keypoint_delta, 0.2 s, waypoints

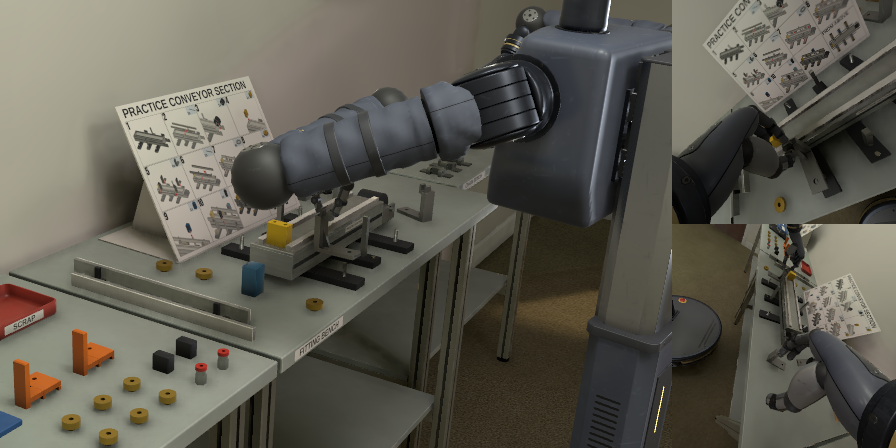R 367 461 2038, 0 100 -1, -79 0 -62, 64, tips 15 7 125, 24 86 126, 6 86 126, -10 40 66, -21 40 59. L 26 548 1631, 0 100 0, 88 0 -47, 7, tips 15 -33 124, 15 -64 125, 6 -45 63, -10 -43 56, -22 -42 51. Base. Camera 684, 2 33 94, 100 -7 0

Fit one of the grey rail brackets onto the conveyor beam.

R500500500495499497503500502t500500500m500500500r500500500l500500500 L495510502495501506507500499t501487496i502513496m500501500r500501500l501501501 B500500500
